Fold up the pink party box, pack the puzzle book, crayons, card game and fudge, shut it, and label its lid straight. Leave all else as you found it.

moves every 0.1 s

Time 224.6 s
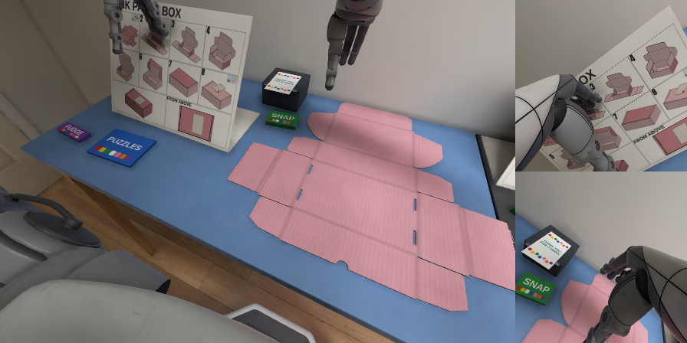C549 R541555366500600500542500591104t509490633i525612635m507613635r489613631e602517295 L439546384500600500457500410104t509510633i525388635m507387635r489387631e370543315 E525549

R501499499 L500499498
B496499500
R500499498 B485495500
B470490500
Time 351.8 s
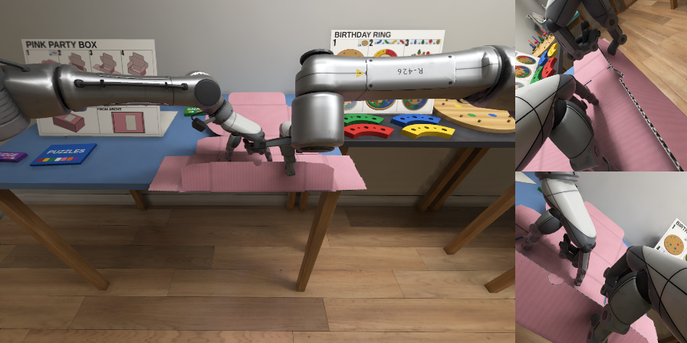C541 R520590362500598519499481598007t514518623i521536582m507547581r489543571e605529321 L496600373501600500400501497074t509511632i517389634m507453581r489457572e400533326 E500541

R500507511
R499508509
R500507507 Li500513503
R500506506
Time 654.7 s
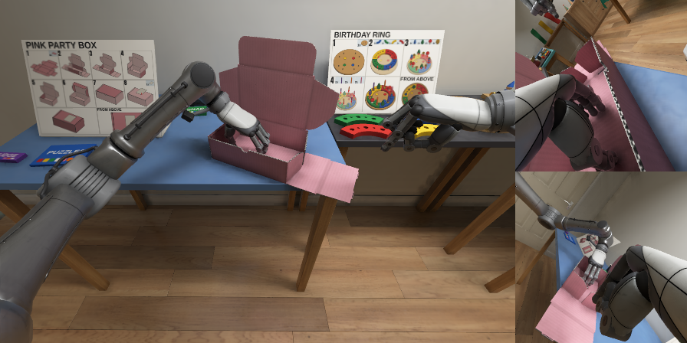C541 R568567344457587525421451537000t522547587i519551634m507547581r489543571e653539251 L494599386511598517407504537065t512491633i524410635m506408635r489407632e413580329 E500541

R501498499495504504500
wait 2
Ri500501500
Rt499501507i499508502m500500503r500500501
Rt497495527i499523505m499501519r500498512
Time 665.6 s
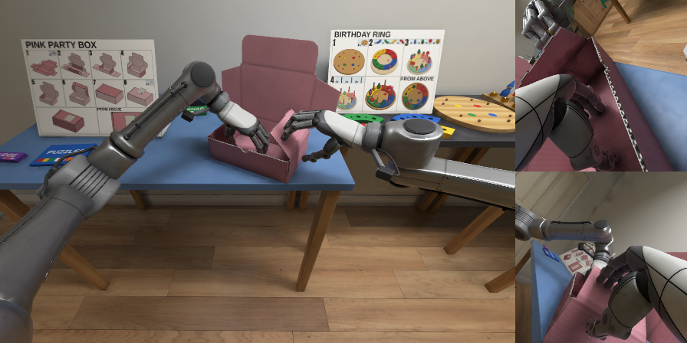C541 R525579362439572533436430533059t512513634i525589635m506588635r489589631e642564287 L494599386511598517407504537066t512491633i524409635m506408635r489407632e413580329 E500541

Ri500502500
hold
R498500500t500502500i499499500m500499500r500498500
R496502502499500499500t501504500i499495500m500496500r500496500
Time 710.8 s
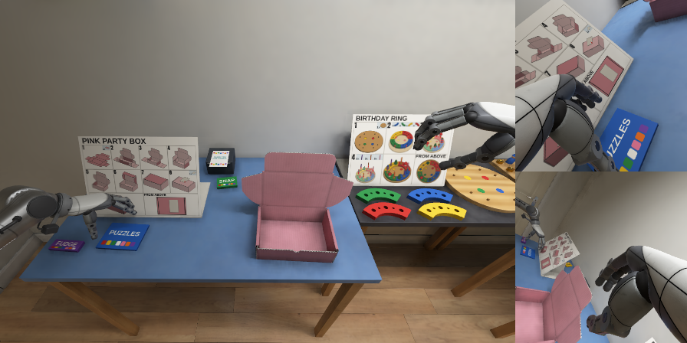C541 R589568339462588527428453550048t513519634i525583635m507583635r489584631e651526232 L387650357506600503439506421104t509510633i525388635m506388636r488387632e355597250 E500541

L509500488 B511510500
L509499488 B511509500
L508499489 B510509500
L509499490 B509508500
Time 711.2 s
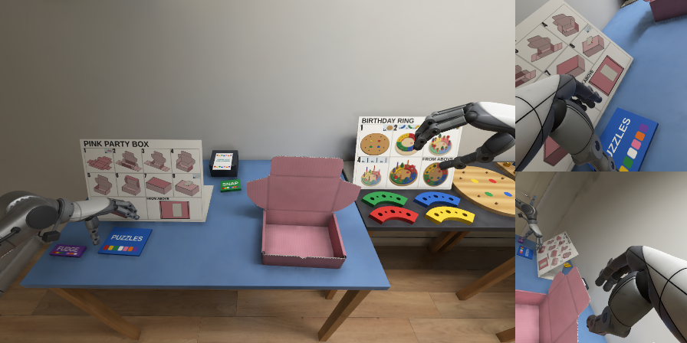C541 R589568339462588527428453550048t513519634i525583635m507583635r489584631e651526232 L391650352506600503438506421104t509510633i525388635m506388636r488387632e354597246 E500541

L508499490 B509507499
L507499491 B508507500
L507499492 B507507500
L506500492 B507506500
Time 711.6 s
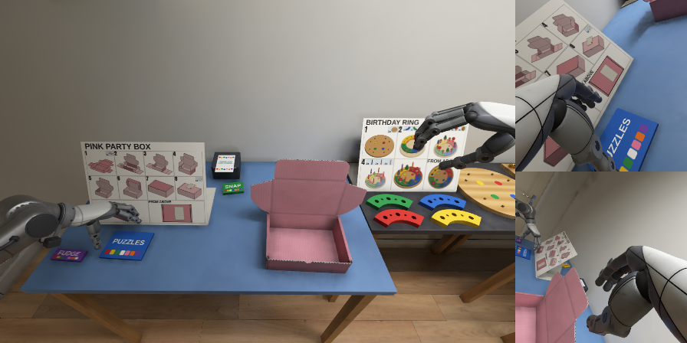C541 R589568339462588527428453550048t513519634i525583635m507583635r489584631e651526232 L394650348506600502439506421104t509510633i525388635m506388636r488387632e354597243 E500541

L505499492 B507505500
L505499493 B506505500
L504499494 B505504500
L503499495 B504503500
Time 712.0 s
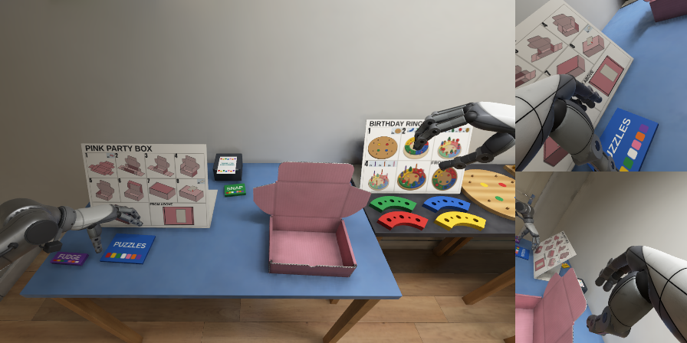C541 R589568339462588527428453550048t513519634i525583635m507583635r489584631e651526232 L396650346506600502439506421104t509510633i525388635m506388636r488387632e354597241 E500541

L503499496 B503503500
L503499497 B502503500
hold
L500500498 B501500500
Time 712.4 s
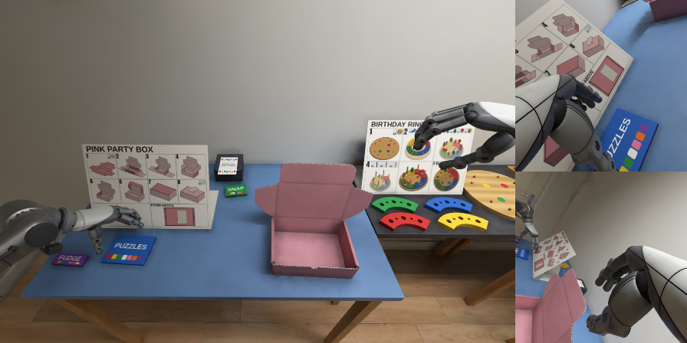C541 R589568339462588527428453550048t513519634i525583635m507583635r489584631e651526232 L397650345506600502438506421104t509510633i525388635m506388636r488387632e354597241 E500541

hold
L501499499
hold
hold
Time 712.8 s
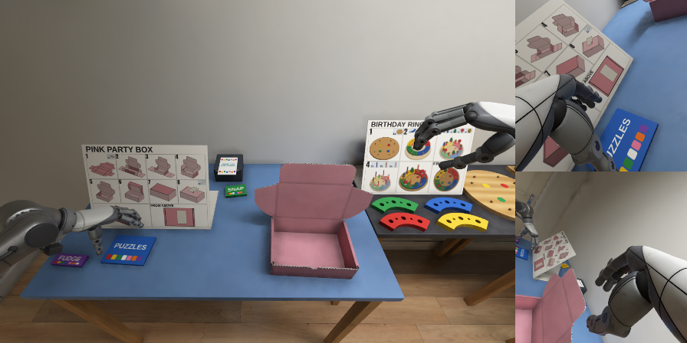C541 R589568339462588527428453550048t513519634i525583635m507583635r489584631e651526232 L397650345506600502438506421104t509510633i525388635m506388636r488387632e354598241 E500541

hold
Lt500501499i500498499
Lt499508497i500490495m500494497r500498498
Lt498518492i500479488m500486492r500489493
Lt497525485i500476482m500479485r500480487
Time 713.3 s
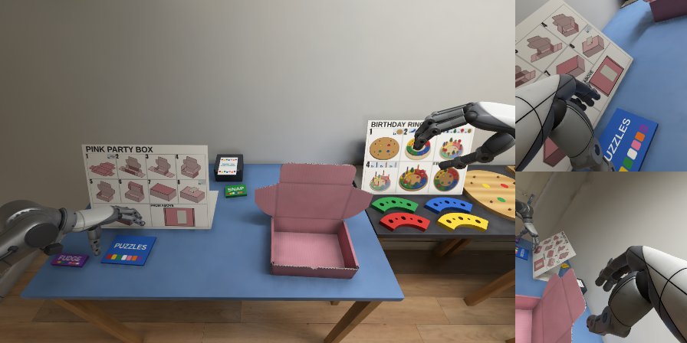C541 R589568339462588527428453550048t513519634i525583635m507583635r489584631e651526232 L397650345506600502438506421104t508518630i525377630m506381632r488383629e354598241 E500541

Lt498520486i500482484m500480484r500474481
Li500492490m500483485r501484486
Li500495494
Lt500503496r500496495
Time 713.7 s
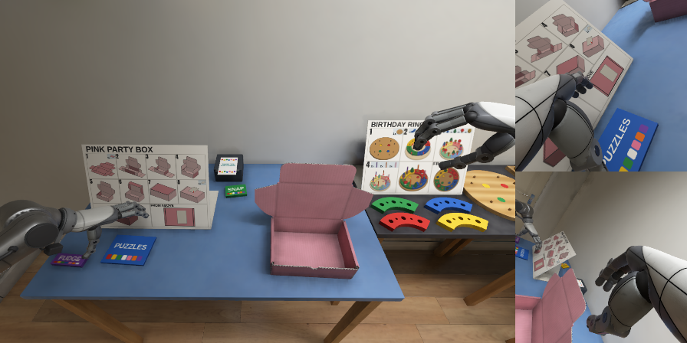C541 R589568339462588527428453550048t513519634i525583635m507583635r489584631e651526233 L397650345506600502438506421104t506538616i525360613m507358614r489360611e354598241 E500541

hold
hold
L500500499500504500500t500498502i500503504m500504504r500504505
L499501499500509500500t500497502i500505505m500506505r500505505
